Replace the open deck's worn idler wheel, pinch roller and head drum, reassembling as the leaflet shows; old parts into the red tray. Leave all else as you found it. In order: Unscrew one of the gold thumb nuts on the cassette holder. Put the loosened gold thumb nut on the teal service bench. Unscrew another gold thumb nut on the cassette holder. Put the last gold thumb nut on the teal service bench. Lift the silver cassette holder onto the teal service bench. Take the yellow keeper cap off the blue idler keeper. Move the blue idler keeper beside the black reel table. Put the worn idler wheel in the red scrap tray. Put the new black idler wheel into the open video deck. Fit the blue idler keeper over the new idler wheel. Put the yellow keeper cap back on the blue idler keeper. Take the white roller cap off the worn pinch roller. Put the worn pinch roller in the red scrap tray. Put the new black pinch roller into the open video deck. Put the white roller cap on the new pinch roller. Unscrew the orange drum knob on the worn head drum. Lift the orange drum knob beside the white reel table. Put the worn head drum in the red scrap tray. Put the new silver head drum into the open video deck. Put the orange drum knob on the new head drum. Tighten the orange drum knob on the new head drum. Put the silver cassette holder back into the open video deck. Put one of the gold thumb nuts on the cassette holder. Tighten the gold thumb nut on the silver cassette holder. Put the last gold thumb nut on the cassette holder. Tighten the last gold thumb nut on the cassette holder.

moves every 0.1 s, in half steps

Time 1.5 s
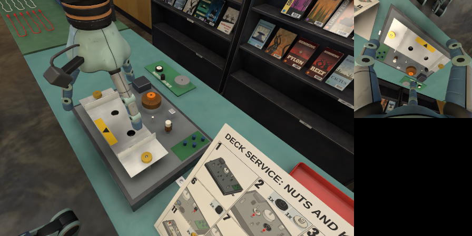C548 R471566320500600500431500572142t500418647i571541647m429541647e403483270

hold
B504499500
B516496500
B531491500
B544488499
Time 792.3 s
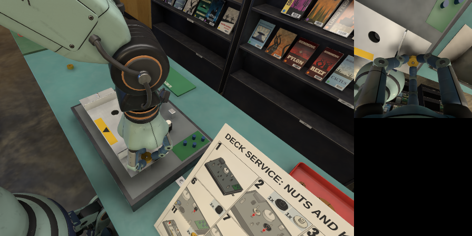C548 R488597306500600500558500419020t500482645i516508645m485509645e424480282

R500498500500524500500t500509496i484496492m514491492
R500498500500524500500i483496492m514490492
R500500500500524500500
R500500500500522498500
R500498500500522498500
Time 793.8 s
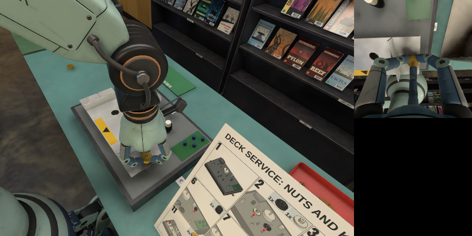C548 R488597306501600500512500401019t500482645i516508645m485510644e424480281

R500500500500510500500
R500500500500508502500i481499491m513488491
R498498500500508502500
R498498500500508500500
R498500500500508498500
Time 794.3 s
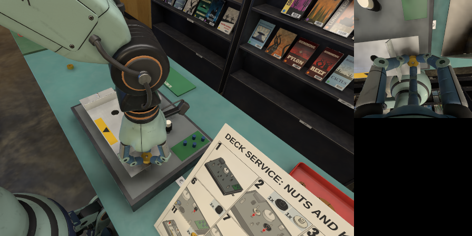C548 R488596306500600500505500400019t500482645i516508645m485510645e424480282

R500500500500498500500m513487491
Ri481500492
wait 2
R498500500500502500500
Rt500508496i483501492m512489492
Rt500506497i484502494m510489494
Rt500504498i491498496m507492496
Rt500501500i496500499m503497499
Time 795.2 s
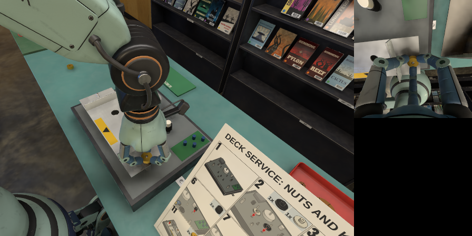C548 R488596306500600500505500400020t500482645i516508645m485509645e424480282

Rt500499500i501500500m499500500
Rt500498500i501502500m498501500
R500500500
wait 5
R500498500t500498500i501501500m499501500
R500494500
R500488500
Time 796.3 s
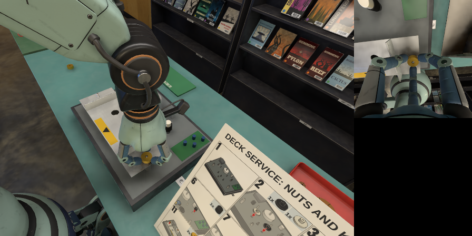C548 R488596306500600500505500400027t500478645i518510645m482511645e424480281

R500484500t500498500i502501500m498501500
R500484500t500497501i503502501m497501501
R500486500i503502501m496501501
R500478500t500498501i503502501m497501501
R496470502500498500500t500498501m498501501
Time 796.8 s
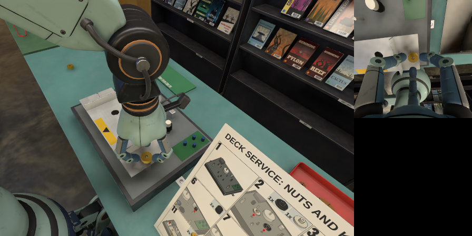C548 R488591306500600500505500400034t500475646i521512646m479512646e421480280

R487470513500486500500
R478476530500472500500
R467486544500466500500
R457496553500464500500
R454500555500464502500
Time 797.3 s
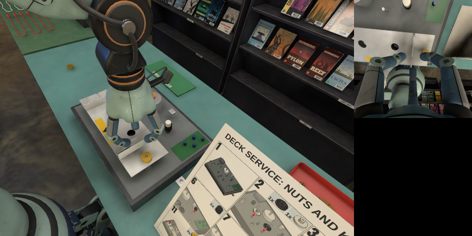C548 R481586315501600500529500404036t500474647i523513646m478513647e417479275

R454502557500464502500
R456502555502464502500
R456502555502464502500
R454502557502464502500
R456502555502466502500
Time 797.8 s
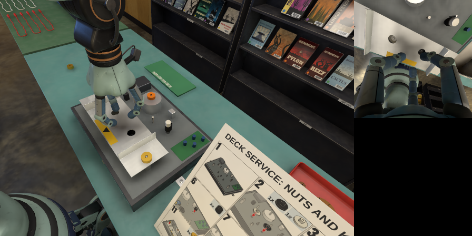C548 R468586330500600500559500419036t500474647i523513646m478513647e421479272

R456500555500464502500
R456500555500464500500
R452500557502464502500
R452498557502464502500
R454500557502464502500
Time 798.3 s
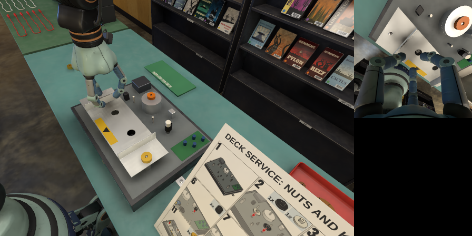C548 R456586346500600500583499444036t500474647i523513646m478513647e428480276

R454502557500464502500
R456500557500464502500
R456500557502464502500
R454502557502464502500
R452502557502464500500
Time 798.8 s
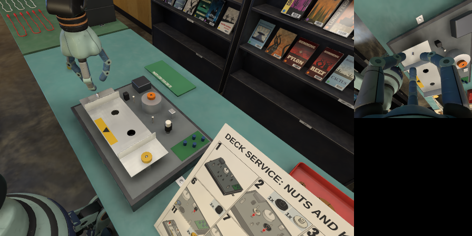C548 R443586361500600500597500475036t500474647i523513646m478513647e432481286

R454500555500464500500
R455498553500464502500
R456498555502464502500
R456500557502464502500
R456502557500464502500
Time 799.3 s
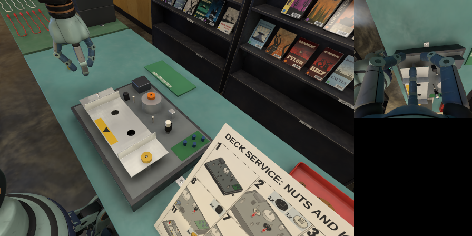C548 R431586377500600500600500509036t500474647i523513646m478513647e432484299

R457502553500466500500
R456502555502464500500
R456500555502464502500
R456500557500464502500
R454500557500464500500
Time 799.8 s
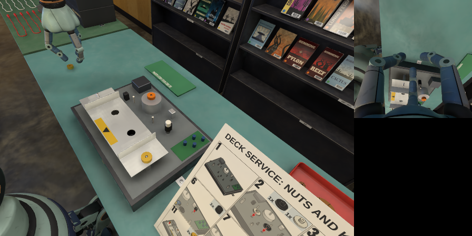C548 R419586392500600499591500542036t500474647i523513646m478513647e429489313

R454500557502464500500
R456500555502464502500
R453500553500464502500
R454500555500464500500
R454504555502464500500
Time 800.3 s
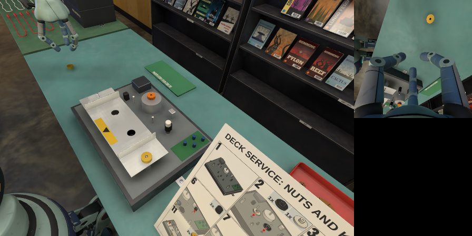C548 R406586407500600499571501570036t500474647i523513646m478513647e423497327

R455510551502466500500
R457518551502464500500
R461528549500464500500
R465540542500464502500
R470552536502464502500
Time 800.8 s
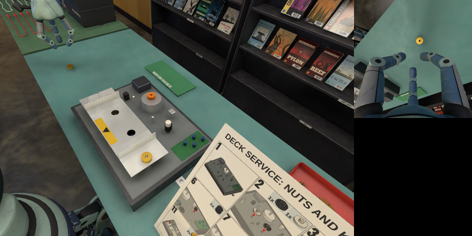C548 R395592421500600499543501590036t500474647i523513646m478513647e416508340

R480560525502464500500
R485566517502464500500
R491562511500464500500
R498552506500466500500
R500542502502470502500
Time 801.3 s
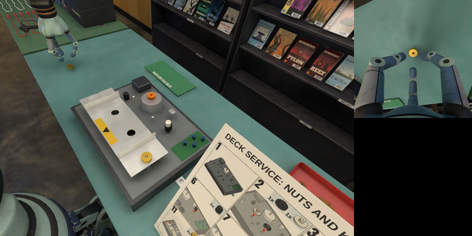C548 R392608425500600499511501599036t500474647i523513646m478513647e413516347

R502532500502476502500
R502522500500486500500
R500514500
hold
hold
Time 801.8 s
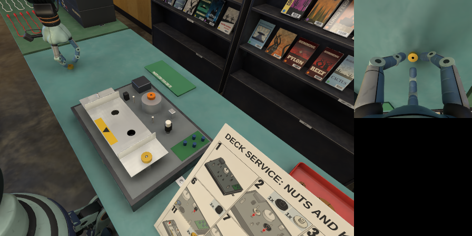C548 R392614425500600500499500600036t500474647i523513646m478513647e413518348

hold
R500502500
R500508500
R500512502
R500512502
R498512500t500502500i499499500m501499500
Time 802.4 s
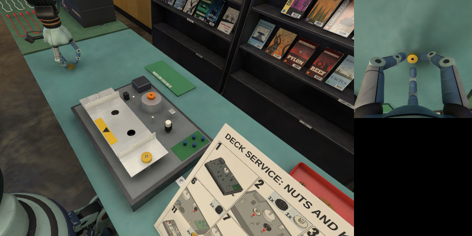C548 R392616426500600500500500600036t500474647i523513646m478513647e413519349

R498510498t500503499i496498499m504498499
R500508500t500501500i499500500m501500500
R502508500
R502508500
R500508500
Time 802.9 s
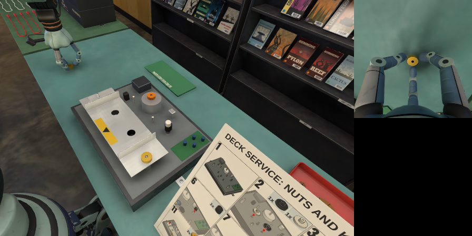C548 R392618425500600500500500600033t500475646i521512646m479512646e413520349

R500508500
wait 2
Rt500502500i499499500m501499500
Rt500502499i498498499m503498499
Rt500501500i500500501m501499500
Rt500502499i498499499m502499499
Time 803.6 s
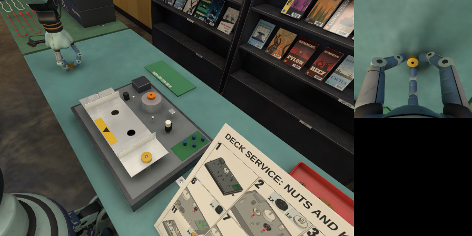C548 R392619425500600500500500600029t500477646i520511646m481511646e413520349

Rt500500501i500500501m500500501
Rt500501500i498499500m502499500
Rt500504499i494497498m506497498
Rt500501500i499500500m501500500
Rt500503499i496498498m504498498
Rt500504499i495497498m505497498
hold
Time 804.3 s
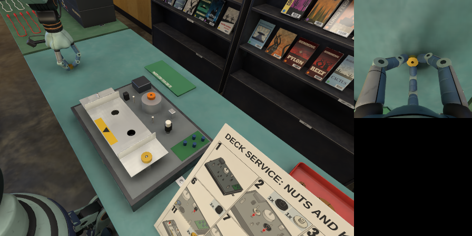C548 R392619425500600500500500600022t500480646i516510645m485509645e413520349

hold
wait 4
R498498498
R498494498
R500488500
R502486500
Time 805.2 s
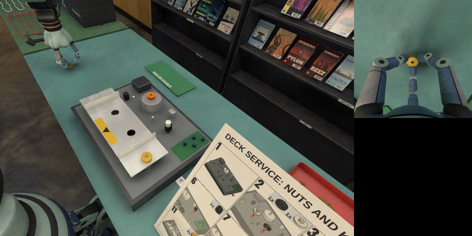C548 R392617425500600500500500600021t500480646i516509645m485509645e413519349

R500490500
hold
hold
hold
R502496500
R502488500500498500500
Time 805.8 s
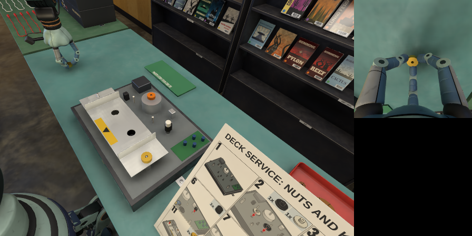C548 R392616425500600500499500600021t500480646i516509645m485509645e413519348

R500478500500488500500
R498468502500478500500
R500458502500472500500
R502450500500470500500
R502450498500472500500
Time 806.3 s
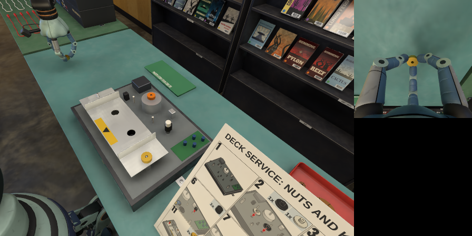C548 R392607425500600500480500598021t500480646i516509645m485509645e413516346

R504452496500472500500
R507452491500472500500
R511452487500470500500
R517456481500470500500
R520462475498470500500
